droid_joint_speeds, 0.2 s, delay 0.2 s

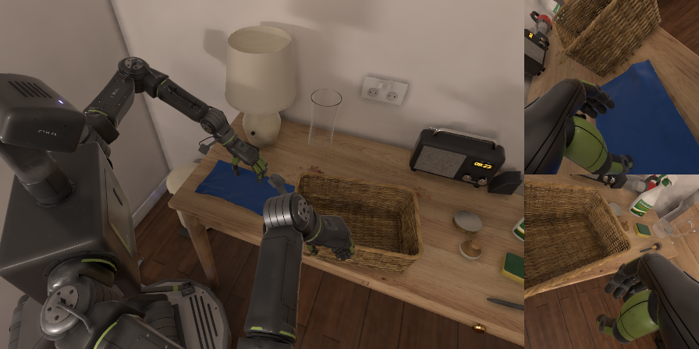R joints 104 53 -91 112 -111 80 -117, 511 -211 222, -1 -1 -100, 100 -5 -1, 30, tips 14 25 124, 21 69 125, 4 70 125, -13 70 122, -27 72 109. L joints 103 62 -120 115 79 -31 13, 464 196 72, 4 -5 -100, -72 70 -6, 68, tips 15 -5 124, 21 -88 126, 4 -88 125, -13 -89 121, -27 -87 110. Torso joints 332. Camera 263 -506 863, 23 64 -73, 93 -36 -3

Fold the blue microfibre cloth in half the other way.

[0.03, 0.00, 0.01, -0.01, 0.03, 0.02, -0.02, 0.69, 0.000, 0.000, 0.000, 0.000, 0.000, 0.000, 0.000, 0.000, 0.000, 0.000, 0.000, 0.000, 0.000, 0.000, 0.000, -0.16, -0.10, -0.11, -0.07, -0.28, 0.16, 0.20, 0.29, 0.000, 0.000, 0.000, 0.000, 0.000, 0.000, 0.000, 0.000, 0.000, 0.000, 0.000, 0.000, 0.000, 0.000, 0.000, -0.013]
